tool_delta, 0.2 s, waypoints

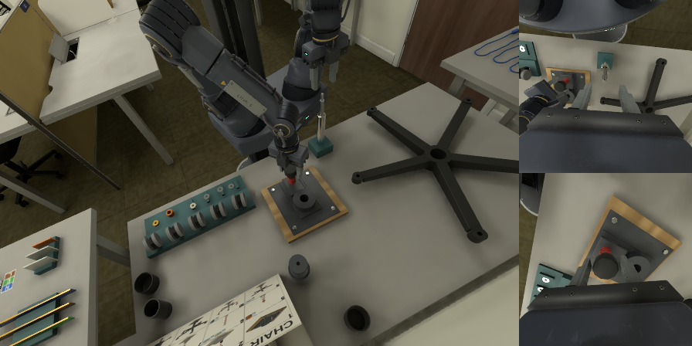R -12 637 454, 0 100 0, 85 0 -53, 54. L 111 438 623, 0 100 0, 91 0 41, 50. Base. Camera 1426, -15 80 58, 98 18 0

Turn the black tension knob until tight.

R500500500500500413500 L500499500500500499501 B500500500
